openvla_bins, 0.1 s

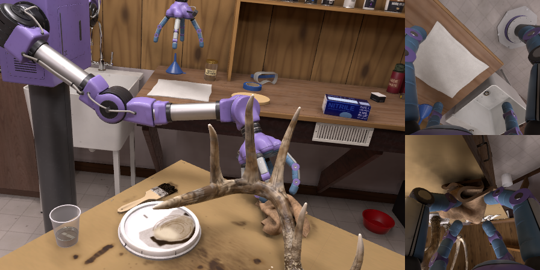R 212 166 993, 34 91 -24, 88 -40 -26, 60, tips 0 -38 177, 42 0 179, 0 42 179, -42 0 179. L -114 -445 1676, -9 91 41, -10 40 -91, 195, tips 0 110 179, 110 0 179, 0 -110 179, -110 0 179. Camera 583, 9 -91 -41

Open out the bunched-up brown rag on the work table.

128 128 128 127 125 129 89 128 128 128 128 128 128 128 128 128 128 128 128 128 128 128 128 128 128 255 128 128 128 128 128 128 128 128 128 128 128 128
